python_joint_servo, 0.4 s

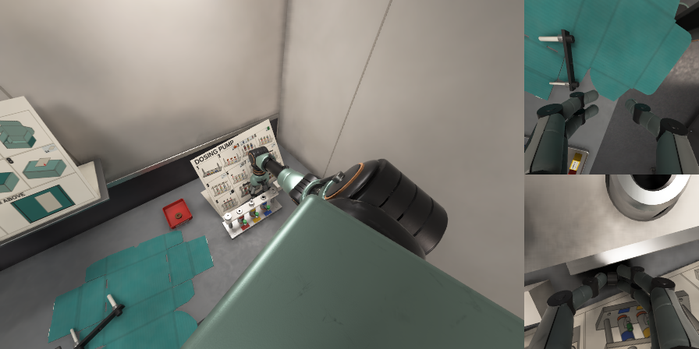R joints 20 28 52 31 -84 -81, 453 -464 19, -12 12 -99, 46 88 5, 14, tips 0 -15 146, 12 16 147, -12 16 147. L joints 0 16 114 18 -112 7, 402 299 159, 0 0 -100, -100 0 0, 37, tips 0 28 146, 12 -26 147, -12 -26 146. Torso joints 908. Base. Head -50 50. Camera 103 -60 816, 41 -49 -77, -77 -64 0
right.servo_j([0.354, 0.489, 0.903, 0.549, -1.475, -1.409])
right.gripper.move(0.014)
right.move_thumb(0.000, -0.015, 0.146)
right.move_index(0.012, 0.016, 0.147)
right.move_middle(-0.012, 0.016, 0.147)
left.servo_j([-0.008, 0.288, 1.989, 0.312, -1.957, 0.126])
left.gripper.move(0.037)
left.move_thumb(0.000, 0.028, 0.146)
left.move_index(0.012, -0.026, 0.147)
left.move_middle(-0.012, -0.026, 0.146)
torso.move(0.908)
base.move(0.000, 0.000, 0.000)
head.move(-0.874, 0.872)

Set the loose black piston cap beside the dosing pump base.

right.servo_j([0.355, 0.489, 0.900, 0.550, -1.473, -1.411])
right.gripper.move(0.000)
right.move_thumb(0.000, -0.008, 0.144)
right.move_index(0.012, 0.010, 0.146)
right.move_middle(-0.012, 0.011, 0.146)
left.servo_j([-0.008, 0.287, 1.989, 0.311, -1.958, 0.125])
